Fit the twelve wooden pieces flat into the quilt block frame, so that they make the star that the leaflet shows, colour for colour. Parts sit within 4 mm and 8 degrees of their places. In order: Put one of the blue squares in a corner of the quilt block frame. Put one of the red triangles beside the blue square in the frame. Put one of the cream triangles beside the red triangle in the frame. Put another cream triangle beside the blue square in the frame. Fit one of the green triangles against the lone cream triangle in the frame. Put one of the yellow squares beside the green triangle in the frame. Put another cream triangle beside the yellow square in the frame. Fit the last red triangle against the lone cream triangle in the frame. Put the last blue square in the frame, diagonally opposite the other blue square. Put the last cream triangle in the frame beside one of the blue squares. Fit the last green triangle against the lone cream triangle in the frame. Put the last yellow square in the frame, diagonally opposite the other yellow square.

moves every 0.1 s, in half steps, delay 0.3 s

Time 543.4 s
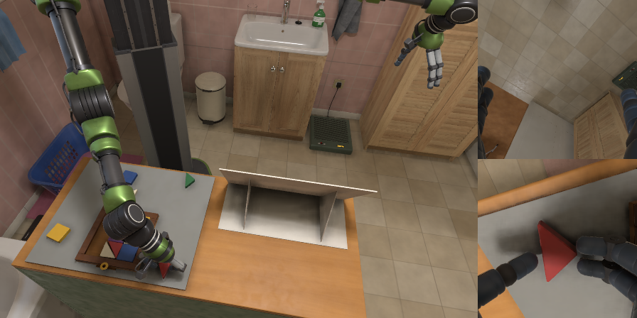C550 R454721334499600500406499535034t500474629i512525631m488525631e404637415 L645628452513599494466510593126t500575645i512426647m488426647e565562476

Rt500505500i500495500m500495500
Rt500505500i500495500
Rt500500501i500498500m500498500
Rt500503498i500497498m500497498
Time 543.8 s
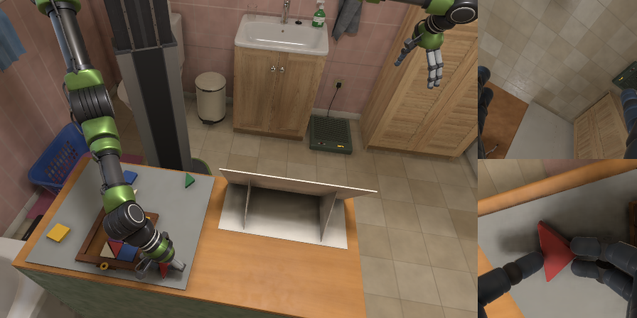C550 R454721334499600500406499535022t500480629i512519631m488519630e404637415 L645628452513599494466510593126t500575645i512426647m488426647e565562476

Rm500498498
Rt500504498m500497499
Ri500497499m500497499
R497498505t500504499i500496499m500496499
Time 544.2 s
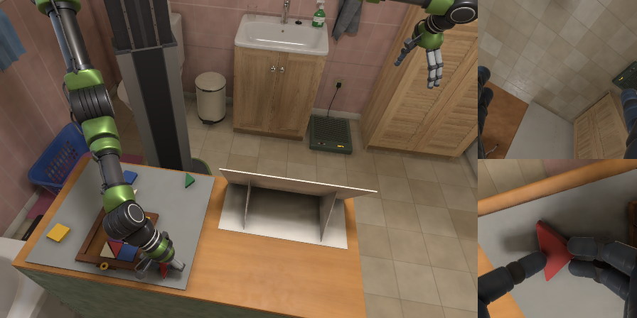C550 R454720334499600500406499535018t500482629i512517631m488517630e404637415 L645628452513599494466510593126t500575645i512426647m488426647e565562476

Rt500505498
R497496505
R498494503t500506497i500495498m500495498
R499490502
